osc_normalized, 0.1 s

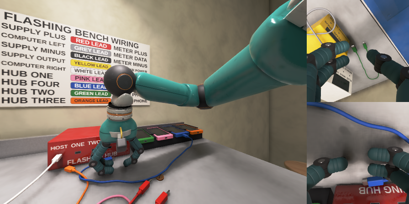R 429 -195 7, 20 -7 -98, 36 93 0, 24, tips 0 -21 130, 12 20 131, -12 20 130. L 336 436 235, 19 9 -98, -44 90 0, 24, tips 0 21 146, 12 -20 147, -12 -20 147. Base. Head -45 0. Camera 163 -64 188, 71 -71 0, -71 -71 0

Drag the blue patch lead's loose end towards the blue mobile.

[-0.033, 0.001, 0.000, 0.000, 0.000, 0.000, 0.60, 0.000, 0.000, 0.000, 0.000, 0.000, 0.000, 0.000, 0.000, 0.000, 0.000, 0.000, 0.000, 0.000, 0.000, 0.000, 0.63, 0.000, 0.000, 0.000, 0.000, 0.000, 0.000, 0.000, 0.000, 0.000, 0.000, 0.000, 0.000, 0.000, 0.000]
